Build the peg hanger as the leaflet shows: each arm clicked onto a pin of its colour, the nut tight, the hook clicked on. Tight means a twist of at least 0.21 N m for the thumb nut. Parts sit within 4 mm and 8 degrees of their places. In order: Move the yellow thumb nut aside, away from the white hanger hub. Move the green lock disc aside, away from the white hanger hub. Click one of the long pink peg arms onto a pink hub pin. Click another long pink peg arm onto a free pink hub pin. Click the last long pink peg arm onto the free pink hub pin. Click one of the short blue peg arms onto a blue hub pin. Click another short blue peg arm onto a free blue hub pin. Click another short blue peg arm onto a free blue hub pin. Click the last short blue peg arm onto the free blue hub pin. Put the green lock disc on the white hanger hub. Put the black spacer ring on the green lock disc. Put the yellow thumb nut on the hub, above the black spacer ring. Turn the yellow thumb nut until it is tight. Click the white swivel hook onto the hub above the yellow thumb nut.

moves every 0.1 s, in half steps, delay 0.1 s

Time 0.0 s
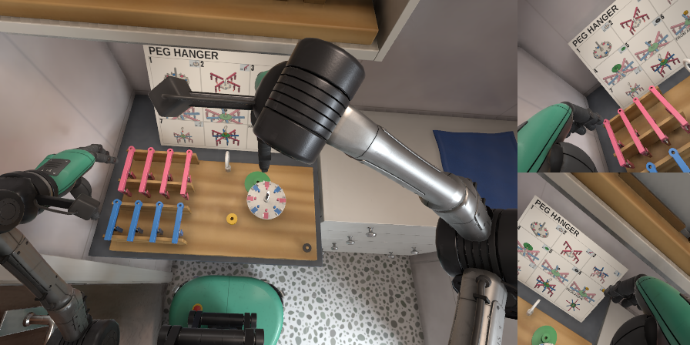C567 R510583300500600501504499600096t515488623i521606624m504606625r487607622l472604602e580579256 L431623288500600500497500400096t515512623i521394624m504394625r487393622l472396602e431643216

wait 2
Li501500500r500511501l500502501
Li502500500m501500500r500542494l502524507
Lm502500500r502564467l506554496
Lr503552448l507562468
Li501500500l504538454
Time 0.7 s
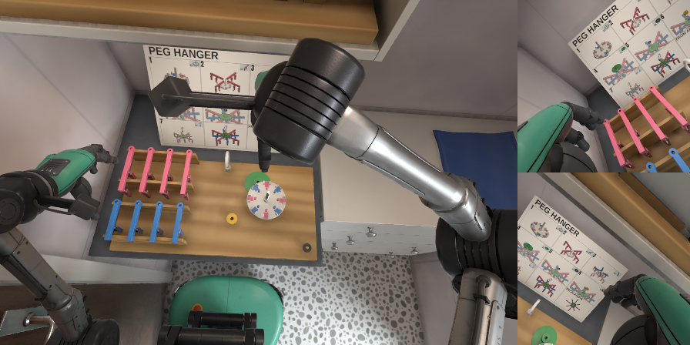C567 R510583300500600501504499600096t515488623i521606624m504606625r487607622l472604602e580579256 L431623288500600500497500400096t515512623i523395624m505394625r488449604l476436606e431643216

Ll502512462
Ll500500484
Lr500499495l501500495
Ll500500498
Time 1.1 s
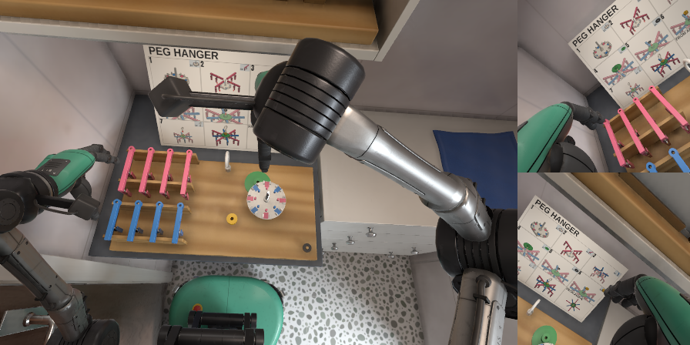C567 R510583300500600501504499600096t515488623i521606624m504606625r487607622l472604602e580579256 L431623288500600500497500400096t515512623i524395624m506394625r490461570l479462561e431643216

Ri501500500r500489501l500498501
Ri502500500m501500500r500458494l502476507
Rm502500500r502436467l506446496
Rr503448447l507438468
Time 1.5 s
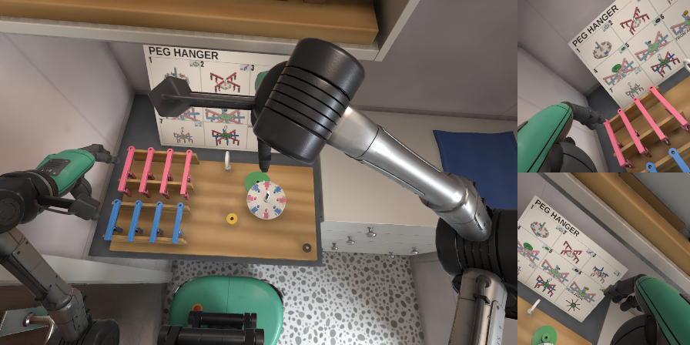C567 R510583300500600501504499600096t515488623i522605624m504606625r487578620l473590608e580579256 L431623288500600500497500400096t515512623i524395624m506394625r490460567l479461560e431643216

Ri501500500r502476456l504462454
Rl502488462
Rl500500484
Rr500501495l501500495
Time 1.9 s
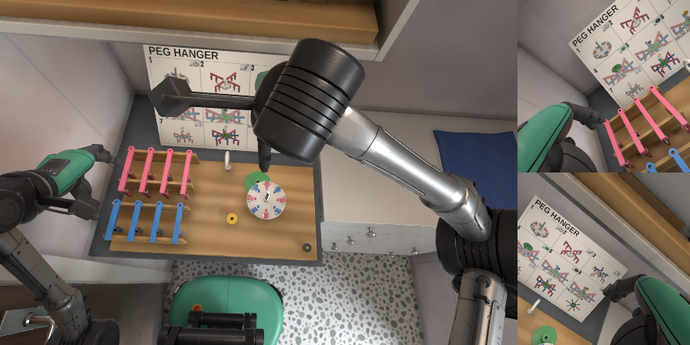C567 R510583300500600501504499600096t515488623i524605624m506606625r490540571l478539563e580579256 L431623288500600500497500400096t515512623i524395624m506394625r490460566l478461560e431643216

Rr500500498 B499498499
Rr500500498 B498492498
Rr500500498l500500499 B496485495
Rr500500498 B495478493
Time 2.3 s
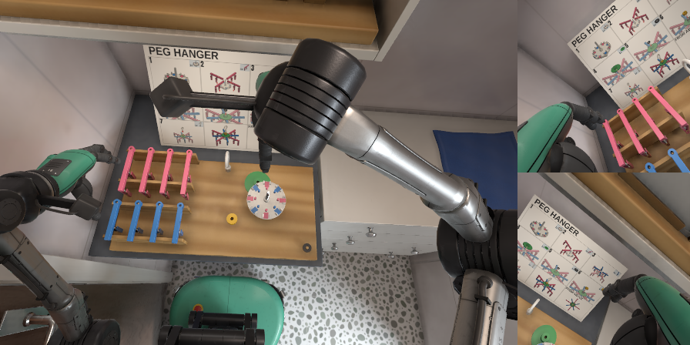C567 R511583299501600501504499600096t515488623i524605624m506606625r490540568l479539560e584579255 L432624288501600500496500400096t515512623i524395624m506394625r490460566l478461560e435643216

B493471490
B491465488
B489460487
B488456486
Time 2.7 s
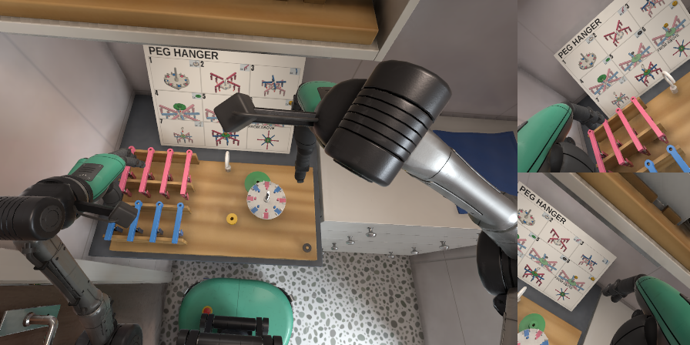C567 R529583294500600500507499600096t515488623i524605624m506606625r490540566l479539559e600579247 L449624286500600500493500400096t515512623i524395624m506394625r490460566l478461560e450643213

B488454485
B488453484
B487452484
B487453485
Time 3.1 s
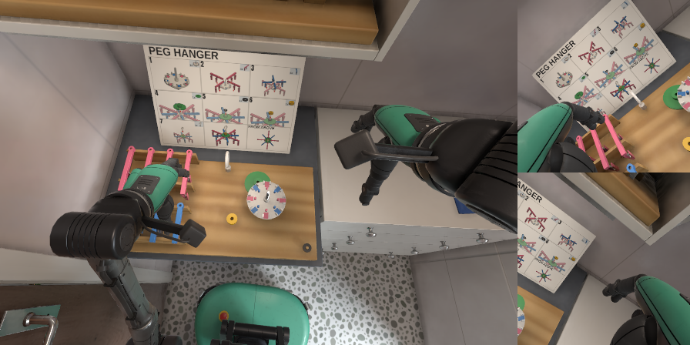C567 R553583286500600501512499599096t515488623i524605624m506606625r490540566l479539559e622579236 L473623281500600500489500401096t515512623i524395624m506394625r490460566l478461560e471643208

B489456486
B490460487
B491465488
B492471490
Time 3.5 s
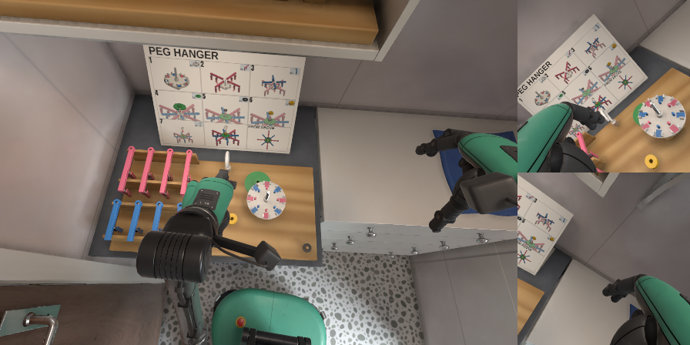C567 R576583277500600501516499599096t515488623i524605624m506606625r490540566l479539559e641579225 L495623276500600500484500401096t515512623i524395624m506394625r490460566l478461560e488643204

B494478493
B496485495
B498492497
hold
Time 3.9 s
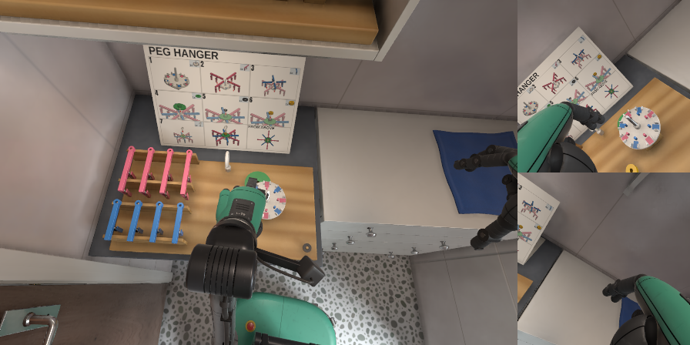C567 R586583273500600501518499598096t515488623i524605624m506606625r490540566l479539559e649579220 L506623273500600500482500402096t515512623i524395624m506394625r490460566l478461560e495643202

hold
hold
hold
hold
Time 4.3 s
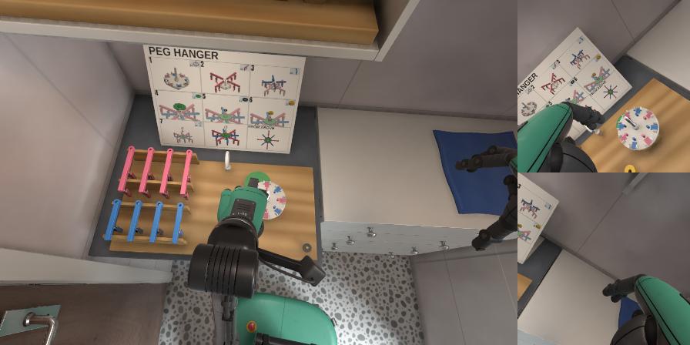C567 R585583273500600501518499598096t515488623i524605624m506606625r490540566l479539559e649579220 L505624273500600500482500402096t515512623i524395624m506394625r490460566l478461560e495643202

hold
hold
hold
hold
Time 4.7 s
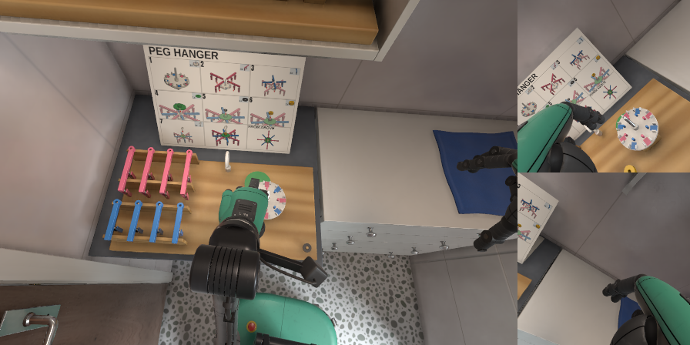C567 R586583273500600501518499598096t515488623i524605624m506606625r490540566l479539559e649579220 L505623273500600500482500402096t515512623i524395624m506394625r490460566l478461560e496643202

R500498500 L500502500
Re498504504 L500508500e493508501
Re495508507 L501516498e488518503
Re494512508 L500524500e489526504
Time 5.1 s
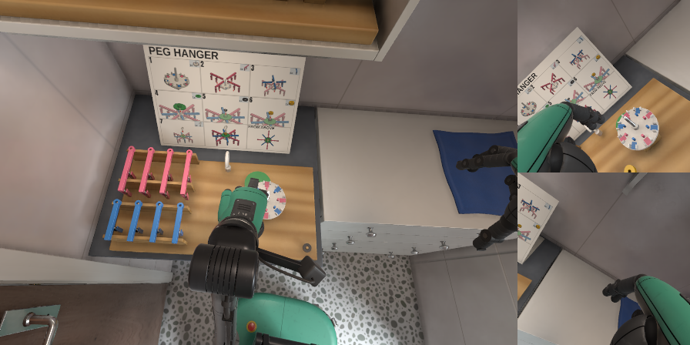C567 R586583273500600501518499598096t515488623i524605624m506606625r490540566l479539559e648580221 L505625273500600500482500402096t515512623i524395624m506394625r490460566l478461560e494645201

Re493512512 L499528502e489530506
R499496502e490514513 L499532502e475534509
Re492514514 L500538500e462538512
Re496506509 L499542502498500499500e474542511
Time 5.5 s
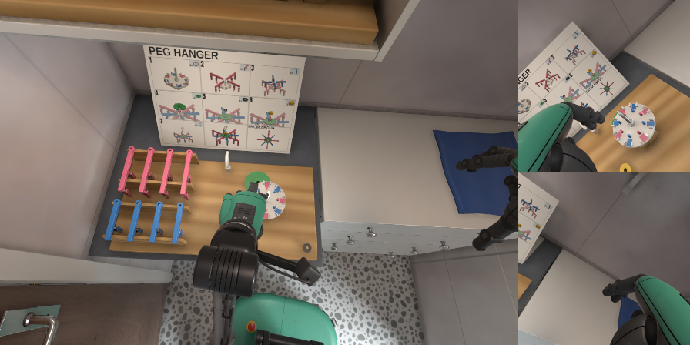C567 R585583273500600500518500598096t515488623i524605624m506606625r490540566l479539559e647583223 L505632273500600500482500402096t515512623i524395624m506394625r490460566l478461560e489652202

Re499502506 L499546502497500501500e491542507
Re500500504 L501546503497500501500e498542504
Re500500504 L502546501e501542503
Re499500502 L501542503498500499500e501538503
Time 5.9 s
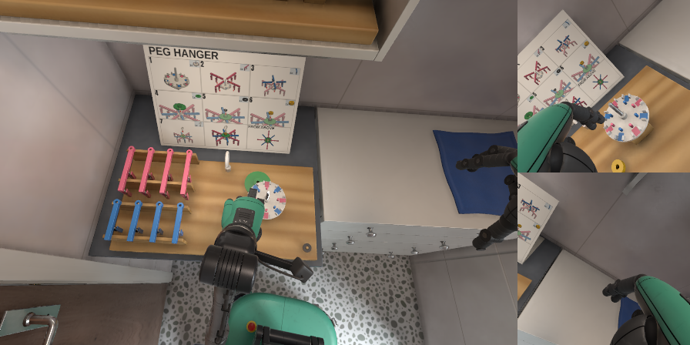C567 R585583273500600500518499598096t515488623i524605624m506606625r490540566l479539559e647583224 L505642274500600498482498402096t515512623i524395624m506394625r490460566l478461560e488661203

R500500500e499502502 L499536502e501532503
Re499502502 L499530502497500501500e500524500
Re499502502 L500524500e500518500
L500514500e501510498
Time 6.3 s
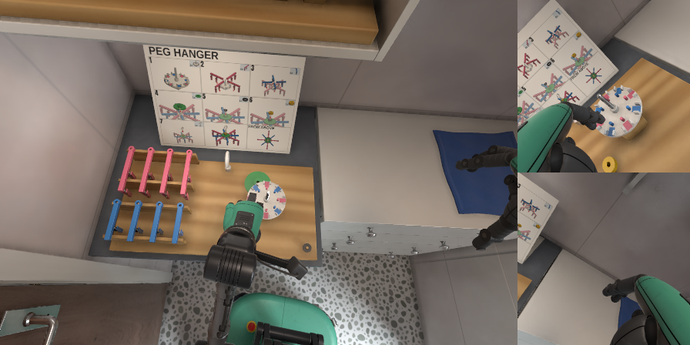C567 R585583273500600501518499598096t515488623i524605624m506606625r490540566l479539559e647584225 L505650274499600497482497402096t515512623i524395624m506394625r490460566l478461560e488667203

Le501504498
hold
hold
hold
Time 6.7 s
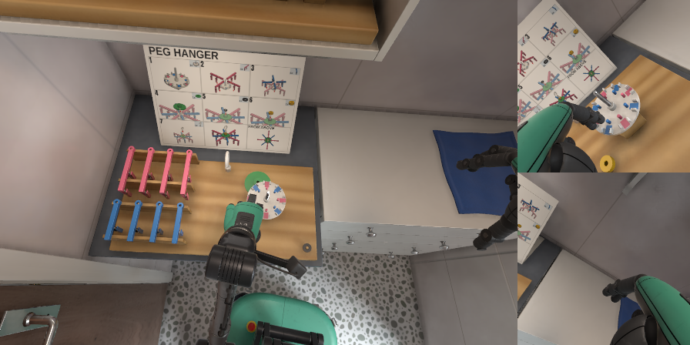C567 R585582273500600501518499598096t515488623i524605624m506606625r490540566l479539559e647584225 L505651274499600497482497402096t515512623i524395624m506394625r490460566l478461560e488668203

R498510506500492500500t500504501i500493501m500496500e510496491 L496492505t500496501i500507501m500504500e461494516
R496520509500484500500t500509501i500488501m500491500e518496484 L489488511500496500500t500491501i500512501m500509500e426486525
R492528514500474500500t500511501i500486501m500488500e522500479 L468520530503490499500t500489501i500514501m500512500e438490497
R490534518500468500500t500513500i500488500m500488500e522506479 L451556549503484499500t500487500i500512500m500512500e467502464
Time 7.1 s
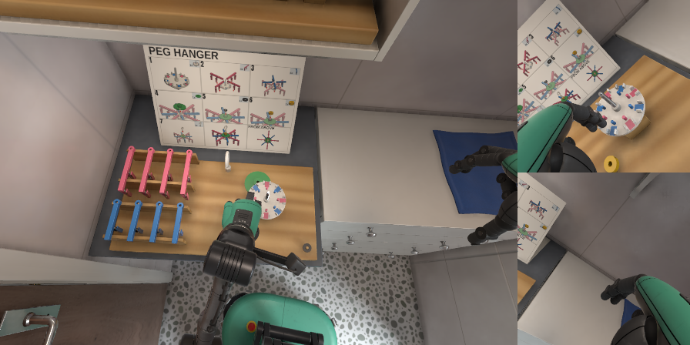C567 R584586275500600501506499600085t515496624i524594626m506598625r490540566l479539559e650583222 L502651277499600497486497401085t515504624i524406626m506402625r490460566l478461560e477666205

R492536518500466500500t500512500i500489500m500488500e519518486 L449576552503484499500t500488500i500511500m500512500e489500474
R492536518499466502500t500513500i500489500m500488500e514526493 L457574545504484500500t500487500i500511500m500512500e493506456
R491538520499466502500t500514500i500489500m500488500 L471566527t500486500i500510500m500512500e497504455
R492534518499466502500t500512500i500495500m500488500 L486550512t500495500i500505500m500510500
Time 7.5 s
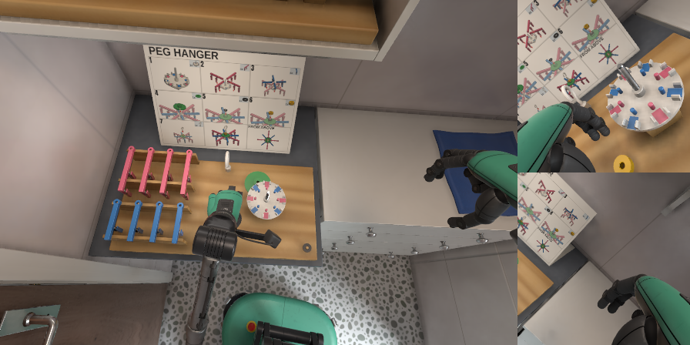C567 R582594279500600500481500598055t515511624i524580626m506583625r490540566l479539559e653588220 L493666287500600499496499400055t515489624i524420626m506417625r490460566l478461560e475667197

R493530512500472500500t500503500i500495500m500495500 L496538500t500497500i500504500m500505500
R494520508502480501500t500502500i500497500m500495500 L500526500t500497500m500503500
R498510506t500501500m500498500 L500512500t500492499i500505499m500503499r500500499l500500499
Rt501515498i499493499m500492498r500501498l500501498 L500504500t500499500i500501500m501501500l501500500
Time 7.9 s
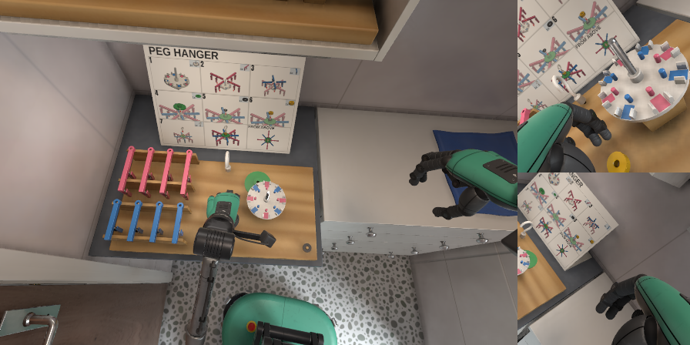C567 R581599281500600500466500594043t515517624i524575626m506575625r490540566l479539559e653592220 L493672287500600499496499400044t515483624i524424625m506423625r490460566l478461560e475667193

R500500500500500500500t500502500i500499500m501499500r500501500l501500500 Lt500496500i500502500m500503500
Ri500501500l500500501 Lt500502500i500498500m500499500
Rr500500501 Lt500501500
Re507476490
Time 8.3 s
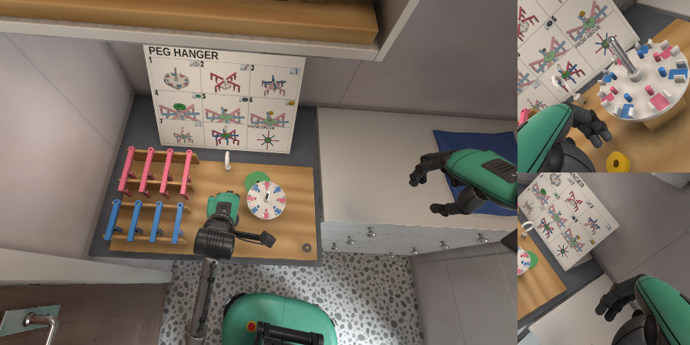C567 R581599281500600500466500594039t515520624i523574625m507574625r490541566l478539560e653592220 L493672287500600500496500400043t515482624i524425625m506424625r490460566l479461560e475667193

Re515446476
Re513436469
Re512436466
R500502500e504438469
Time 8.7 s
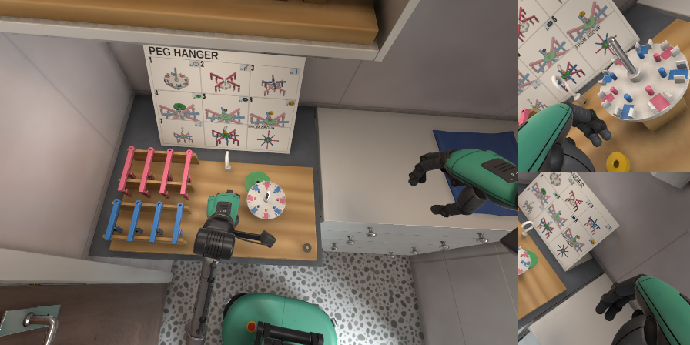C567 R581599281501600500466500594040t515519624i523574625m507574625r490541566l478539560e656580214 L493672287500600499496499400044t515483624i524424625m506423625r490460566l479461560e475668193

R500498500e500438470
Re497444471
Re494442469
Re489442469
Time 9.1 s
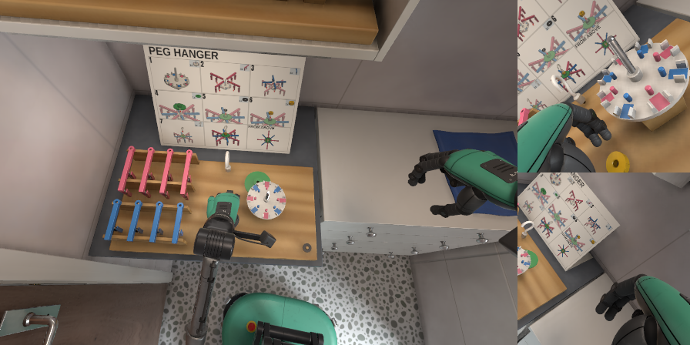C567 R581599281500600500466500594040t515519624i523574625m507574625r490541566l478539560e656567207 L493672287500600499496499400044t515483624i524424625m506423625r490460566l479461560e475668193

R501500498498500499500e485442470
Re480442470
Re477442468
Re472442469
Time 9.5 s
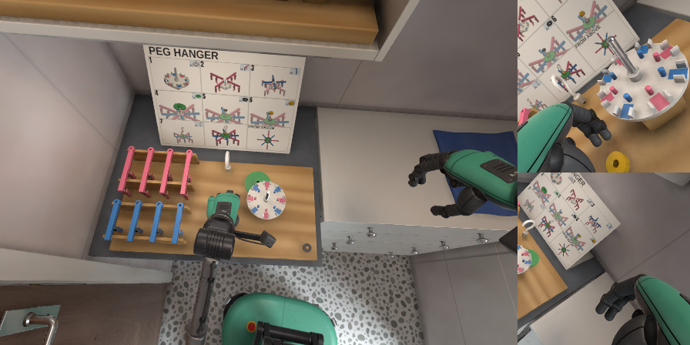C567 R581599281501600500466501594040t515519624i523574625m507574625r490541566l478539560e652554201 L493672287500600499496500400044t515483624i524424625m506423625r490460566l479461560e475668193

Re468444469
Re462444466
R502500501e462452471
Re477472482
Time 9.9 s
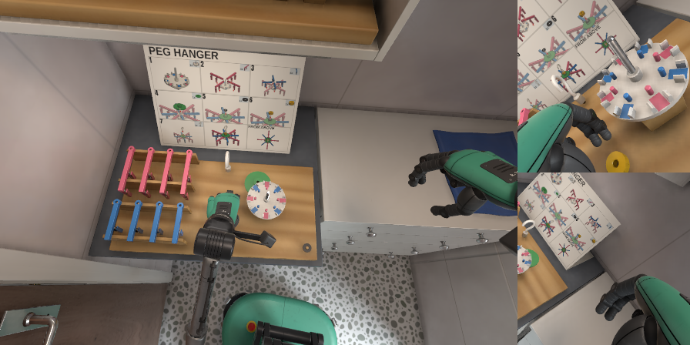C567 R581599281501600500466501594040t515519624i523574625m507574625r490541566l478539560e644543194 L493672287500600499496499400044t515483624i524424625m506423625r490460566l479461560e475668193

hold
hold
L499512497
L498522495
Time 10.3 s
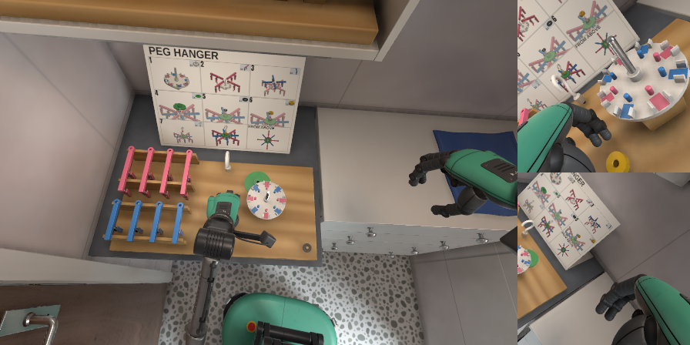C567 R581599281501600500466500594040t515519624i523574625m507574625r490541566l478539560e643542193 L493673287500600500496500400044t515483624i524424625m506423625r490460566l479461560e475668192

L498526495e492500479
L499522497e485496485
Le489498491
L500504500
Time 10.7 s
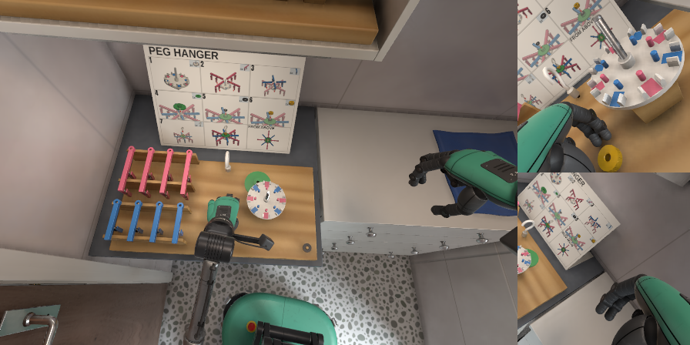C567 R581599281501600500466500594040t515519624i523574625m507574625r490541566l478539560e643541193 L492677286500600500496500400044t515483624i524424625m506423625r490460566l479461560e473667189

hold
hold
Lt500497500i500502500m500502500
Lt500492500i500508500m500507500
Lt500488500i500511500m500511500
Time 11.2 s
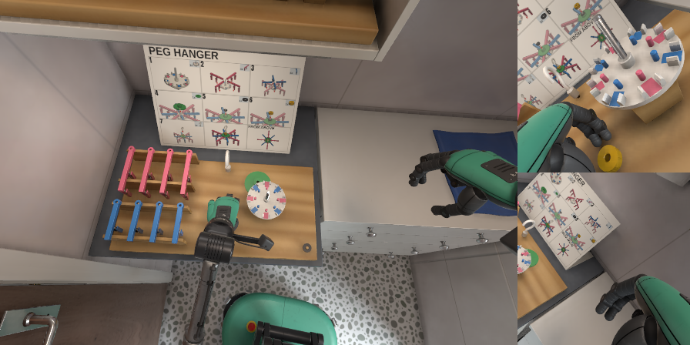C567 R581599281501600500466500594040t515519624i523574625m507574625r490541566l478539560e643542193 L492677286500600500496500400040t515481624i524425625m506426625r490460566l479461560e473667189

L501502498t500489500i500511500m500511500
Lt500497500i500501500m500501500
Lt501489497i499504499m500503499r500500498l500499498
Lt502481494i499507497m500507497r500500497l500500497
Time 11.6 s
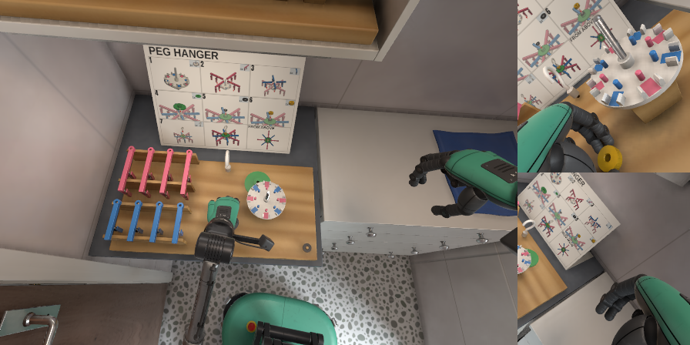C567 R581599281501600500466500594040t515519624i523574625m507574625r490541566l478539560e643542193 L492677286500600500496500400026t515473624i524433625m506433625r490460565l479461559e473667189

L499502502t502480494i499510497m500509497
Li499511497m500509497r500500497l501500497
Lr500500497
Ll501499498
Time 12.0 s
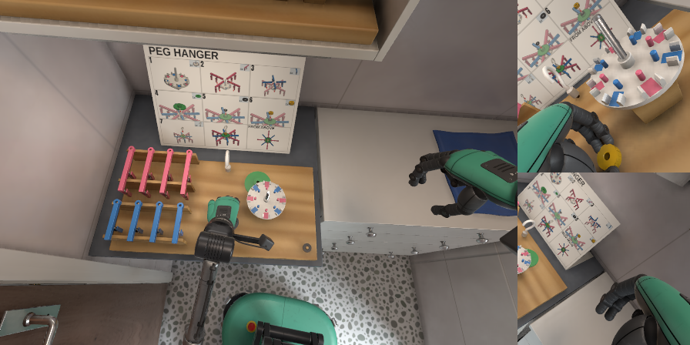C567 R581599281501600500466500594040t515519624i523574625m507574625r490541566l478539560e643542193 L492677286500600500496500400022t515471624i524434625m506434625r490460562l479461555e473667189

L500498500r500500497l500500498
L500494500
L500474500r500499497l500500498
L500450500
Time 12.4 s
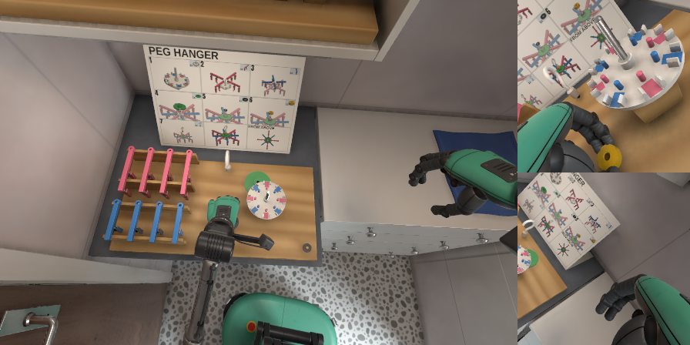C567 R581599281501600500466500594040t515519624i523574625m507574625r490541566l478539560e643542193 L492675286500600499496499400022t515471624i524434625m506434624r491460559l479461553e473667191

L499424502
L501406503500498500500r499499498l500499499
L508400508
L517404516
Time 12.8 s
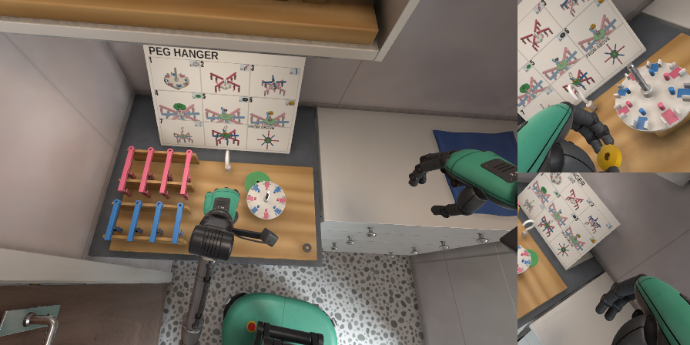C567 R581599281501600500466500594040t515519624i523574625m507574625r490541566l478539560e643542193 L493656287500600500497500400022t515471624i524434625m506434624r490459557l479460552e473665204

L542418535
L566436554r500498499l500499499
L583458566
L589478571
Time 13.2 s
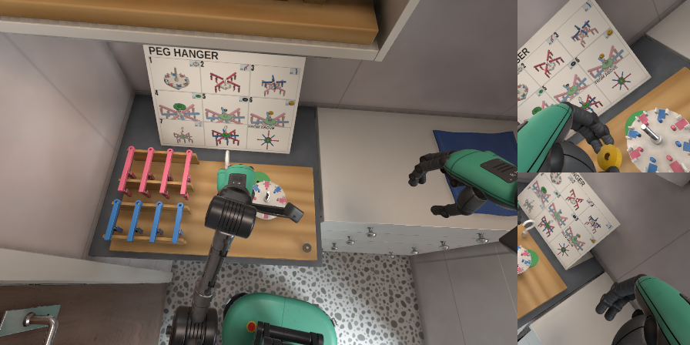C567 R581599281501600500466500594040t515519624i523574625m507574625r490541566l478539560e643541193 L505642297500600499497499400022t515471624i524434625m506434624r490457556l478459551e480658226

L591506572e527470553
L588530570e517476538
L581552565503500499500e517484522
L577566559e513488516
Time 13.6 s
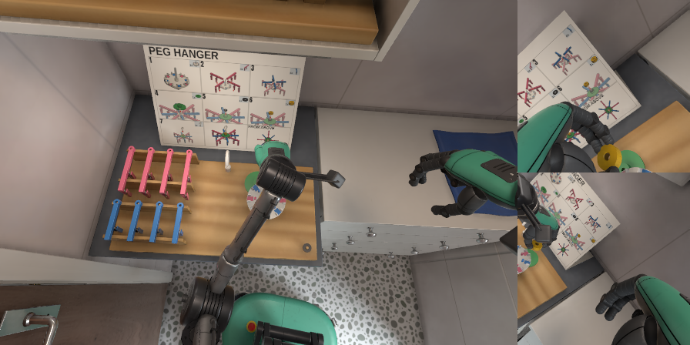C567 R581599281501600500466500594040t515519624i523574625m507574625r490541566l478539560e643542193 L524647312500600498497498400022t515471624i524434625m506435624r490457555l478458551e485652235

L574576556503502499500e510488513
L567580552e509488515
L549572538e510496507
L527564523e501502498
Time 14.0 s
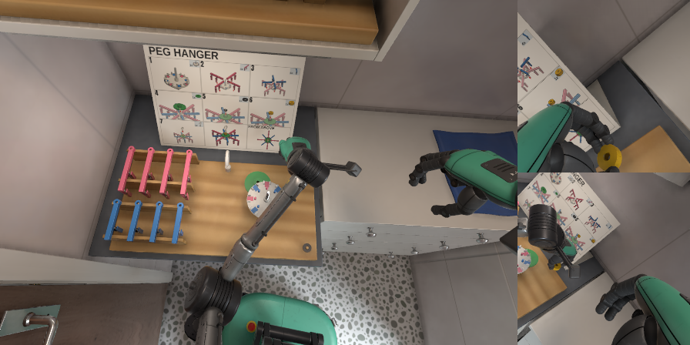C567 R581599281501600500466501594040t515519624i523574625m507574625r490541566l478539560e643542193 L538663323499600498496498400022t515471624i524434625m506435624r490457556l478458551e488649239

L515558511e495508491
L507556503e495512487
L503548499503500499500
L500534500
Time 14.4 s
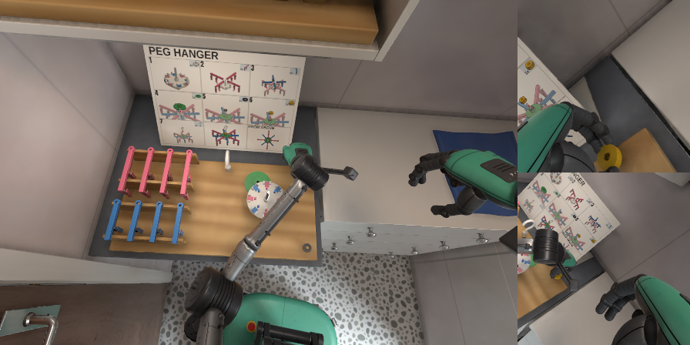C567 R581599281501600500466500594040t515519624i523574625m507574625r490541566l478539560e643542193 L540674325500600499497499400022t515471624i524434625m506435624r490457556l478458551e488651237

L500522500
L501514498
L501506498
L501508498
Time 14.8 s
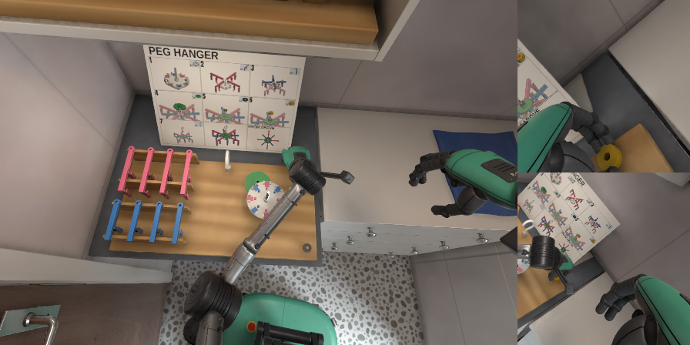C567 R581599281501600500466500594040t515519624i523574625m507574625r490541566l478539560e643542193 L540677325500600500497500400022t515471624i524434625m506434625r490457556l478458551e487652236

hold
L500508500
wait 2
Lt501491498i499505499m500505498
Lt500501500i500501500m500501500
Li500499500m500499500
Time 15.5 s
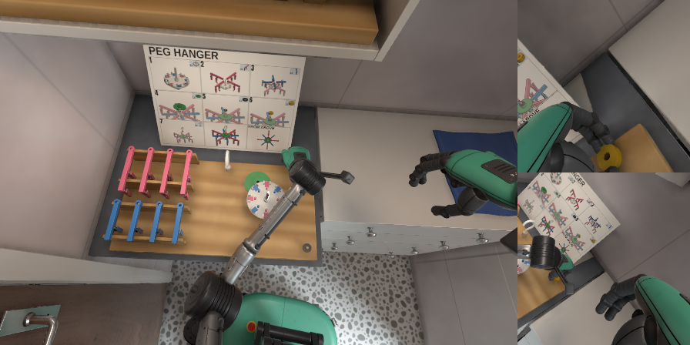C567 R581599281501600500466500594040t515519624i523574625m507574625r490541566l478539560e643542193 L540677325500600500497500400022t515471624i524434625m506434625r490457555l478458551e487652236

Lt500502500i500498500m500498500
Lt500502500i500497500m500498500
Lt500503500i500497500m500497500
Lt500509501i500493500m500493500r500502504l500501503
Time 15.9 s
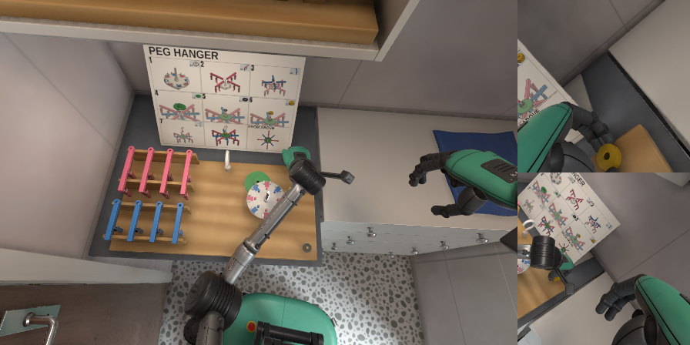C567 R581599281501600500466500594040t515519624i523574625m507574625r490541566l478539560e643542193 L540677325501600500497500400026t515472623i525431625m506432625r490457555l478458551e487652236

Lt500511501i499494500m500492500
Lt501513501i499497500m500492500r500502507l501502506
Lt501513501m500498500r500500504l501501503
Lt501512501m500501500r500500504l500500502
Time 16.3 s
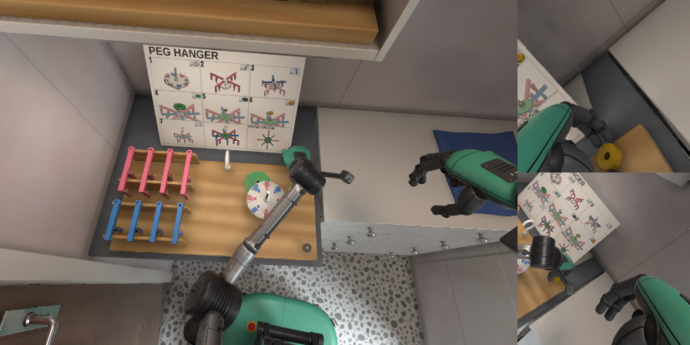C567 R581599281501600500466500594040t515519624i523574625m507574625r490541566l478539560e643542193 L540677325501600500497500400038t515477623i524425625m506423625r490459561l478460555e487652236

Lt500510502r500500502l500500502
L499506497t500509502r500500502
Lr500500502
L499500497l500500502
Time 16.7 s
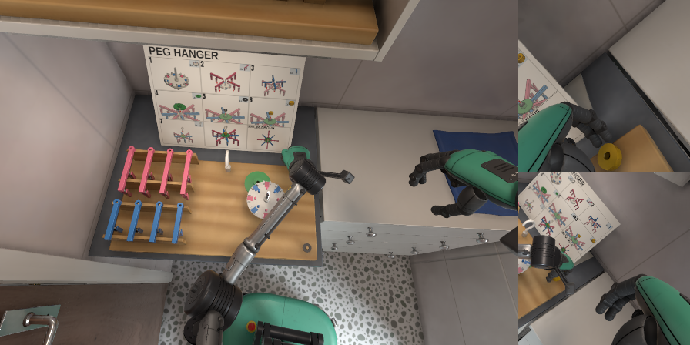C567 R581599281501600500466500594040t515519624i523574625m507574625r490541566l478539560e643542193 L540677325501600500497500400043t516484625i524426625m506425625r490459564l478460558e488652236

L497488497t499505500r500501501
L489470495498512499500t499502500r500501501
L473454491497534497500t500494499l501500501
L459448485498550495500t500493499
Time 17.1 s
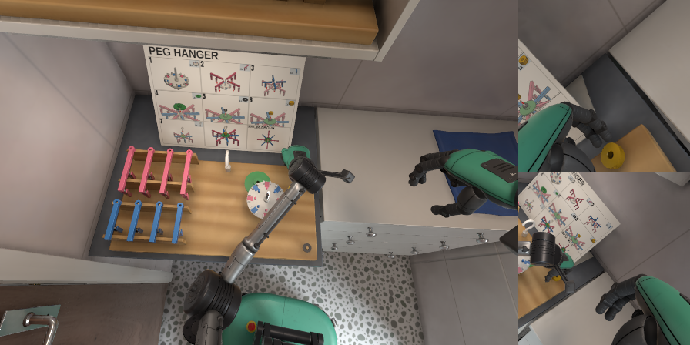C567 R581599281501600500466501594040t515519624i523574625m507574625r490541566l478539560e643542193 L538672324501600499490499401048t515489625i524426625m506425625r490460566l478460559e484651237

L449446482497558492500
L444448483495560491500t500497500
L444452483495562491500
L439462480494562493500
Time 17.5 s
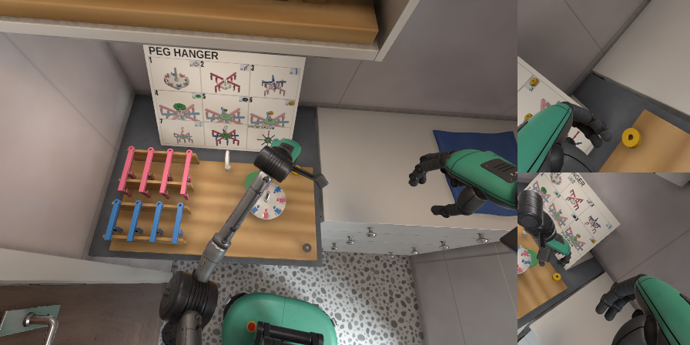C567 R581599281501600500466500594040t515519624i523574625m507574625r490541566l478539560e643542193 L528661320505600497450499414042t515482624i524426625m506425625r490460566l479461560e471647237

L430474476494562493500
L431494477493556495500
L442518482493548495500
L460538487494534498500
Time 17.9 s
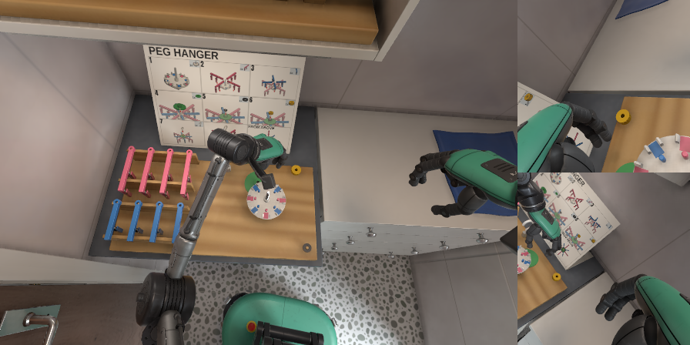C567 R581599281501600500466500594040t515519624i523574625m507574625r490541566l478539560e643542193 L514657316506599492418500442041t515481625i524426625m506425625r490460566l479461560e463643237

L480554491496516498500
L492554494498506499500
L499544497
L500528500
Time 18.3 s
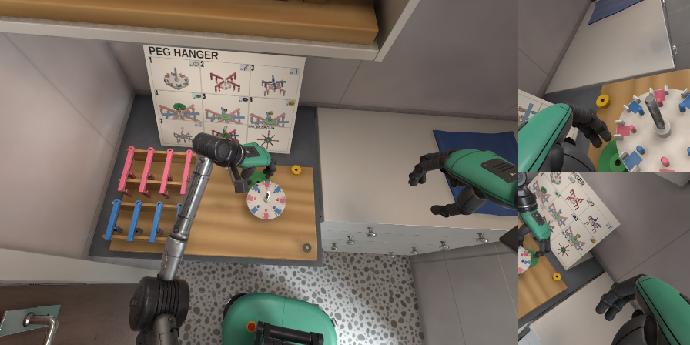C567 R581599281501600500466500594040t515519624i523574625m507574625r490541566l478539560e643542193 L510668314506599489412500453041t515481625i524426625m506425625r490460566l479461560e462646234

hold
hold
hold
hold
L502512501
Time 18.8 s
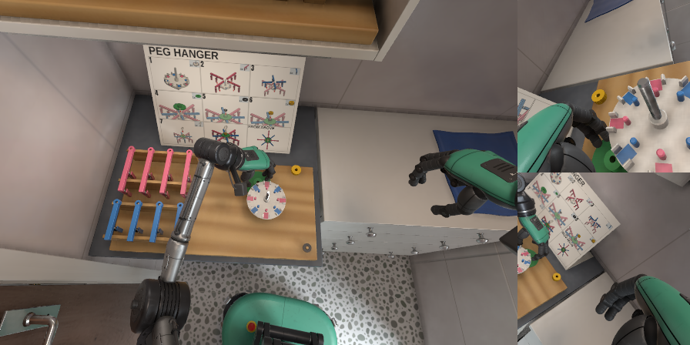C567 R581599281501600500466500594040t515519624i523574625m507574625r490541566l478539560e643542193 L510670314506599489412500453041t515481625i524426625m506425625r490460566l479461560e462646234

L504522502
L502526501
L502522501
L501514498
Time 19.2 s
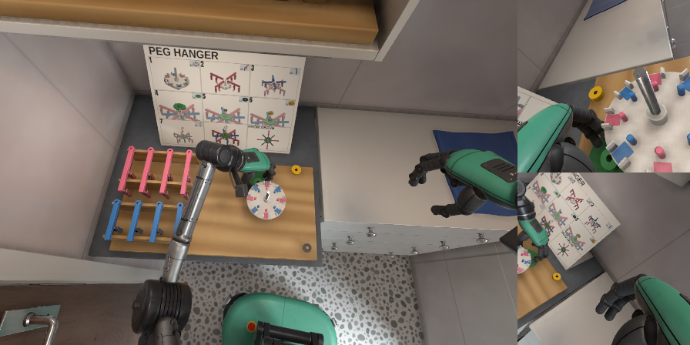C567 R581599281501600500466500594040t515519624i523574625m507574625r490541566l478539560e643542193 L511675315506599489412501453041t515481625i524426625m506425624r490460566l479461560e463647233

Lm500499502
hold
hold
hold
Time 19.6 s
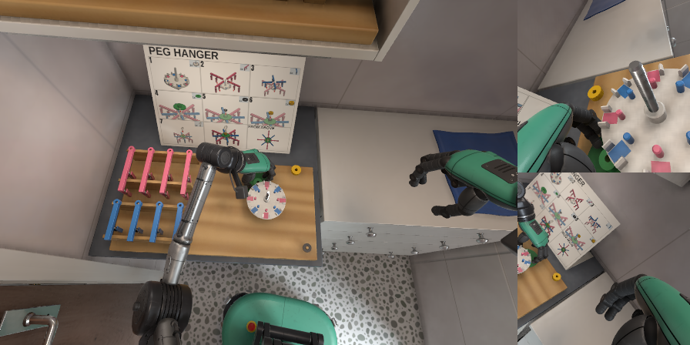C567 R581599281501600500466500594040t515519624i523574625m507574625r490541566l478539560e643542193 L511675315507599490412501453040t515481625i524426625m506427624r490460566l479461560e463647233

L498508499t500494500i500504501m500503502
L498506499t500489500i500510500m500509501
Lt500488500i500511500m500511501
Lt500497500i500503500m500503500
Lt501493497i500500499m500499499r500500499l500500499
